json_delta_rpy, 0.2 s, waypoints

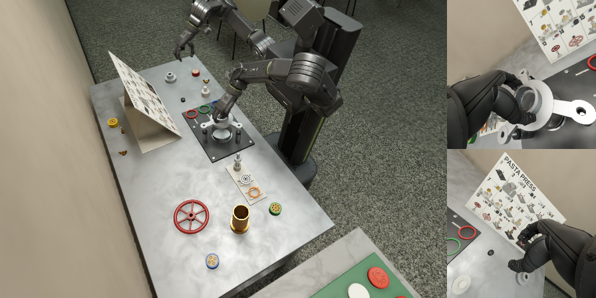R 432 -330 242, 0 0 -100, 100 -2 0, 44, tips 13 11 104, 20 67 105, 6 67 105, -8 34 55, -18 33 50. L 423 -6 139, 0 -2 -100, -97 -23 0, 52, tips 13 -7 105, 20 -72 105, 5 -71 105, -8 -36 47, -18 -35 42. Base. Camera 790 656 916, -29 -52 -80, -87 49 0

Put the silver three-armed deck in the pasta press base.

{"right": {"position": {"x": -0.2, "y": 0.0, "z": 0.1}, "thumb": {"thumb_x": 0.1, "thumb_y": -0.3, "thumb_z": 0.0}, "index": {"index_x": 0.0, "index_y": -0.4, "index_z": 0.0}, "middle": {"middle_x": 0.0, "middle_y": 0.1, "middle_z": 0.0}, "ring": {"ring_x": 0.0, "ring_y": 0.0, "ring_z": 0.1}, "little": {"little_x": 0.0, "little_y": -0.5, "little_z": 0.1}}, "left": {"position": {"x": -0.3, "y": 0.8, "z": -2.6}, "rotation": {"roll": -0.8, "pitch": -0.2, "yaw": -0.3}, "grip": 0.47, "thumb": {"thumb_x": 1.6, "thumb_y": -24.2, "thumb_z": -3.2}, "index": {"index_x": -1.3, "index_y": 12.5, "index_z": -1.0}, "middle": {"middle_x": -0.1, "middle_y": 10.1, "middle_z": -2.0}, "ring": {"ring_x": -0.1, "ring_y": -0.1, "ring_z": -0.2}, "little": {"little_x": 0.3, "little_y": 0.0, "little_z": -0.1}}, "base": {"forward": 0.0, "left": 0.1, "turn_left": 0.0}}
